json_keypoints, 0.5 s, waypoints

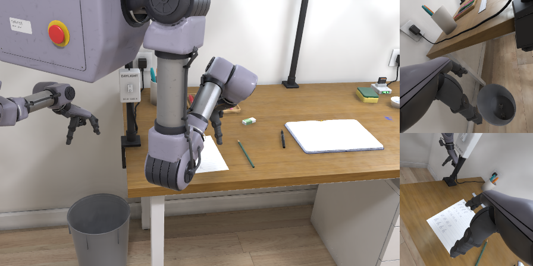R 343 -182 862, 0 1 -100, 49 87 0, 96, tips 15 -12 123, 26 105 125, 5 106 125, -11 40 66, -27 38 59. L 373 304 696, 0 0 -100, -95 32 0, 96, tips 15 12 123, 26 -104 125, 5 -106 125, -11 -40 66, -27 -37 59. Base. Camera -667 -569 1479, 80 33 -50, 40 -91 5
{"right": {"points": [343.5, -182.6, 982.0, 314.6, -232.4, 861.8, 371.9, -131.5, 862.2], "thumb": [15.2, -12.4, 122.8], "index": [25.9, 105.0, 124.6], "middle": [5.0, 105.7, 124.8], "ring": [-11.3, 40.2, 66.1], "little": [-27.1, 37.9, 59.2]}, "left": {"points": [372.4, 303.7, 815.6, 317.6, 322.7, 695.6, 427.6, 285.8, 695.7], "thumb": [14.5, 12.1, 123.0], "index": [25.8, -104.1, 124.9], "middle": [5.0, -106.4, 125.5], "ring": [-11.3, -40.1, 65.6], "little": [-27.0, -37.4, 59.0]}, "base": [0.0, 0.0, 0.000]}

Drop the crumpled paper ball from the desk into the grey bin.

{"right": {"points": [343.2, -182.6, 982.0, 314.6, -232.8, 861.9, 371.9, -131.9, 862.1], "thumb": [15.5, -11.8, 122.7], "index": [26.0, 105.6, 124.6], "middle": [5.0, 105.9, 124.8], "ring": [-11.4, 40.2, 65.6], "little": [-27.2, 37.9, 58.6]}, "left": {"points": [329.8, 293.8, 891.0, 275.0, 313.2, 771.0, 384.1, 273.7, 771.0], "thumb": [14.6, 12.2, 123.4], "index": [26.4, -105.8, 124.6], "middle": [5.0, -106.8, 125.3], "ring": [-11.5, -40.1, 65.7], "little": [-27.3, -37.3, 59.1]}}
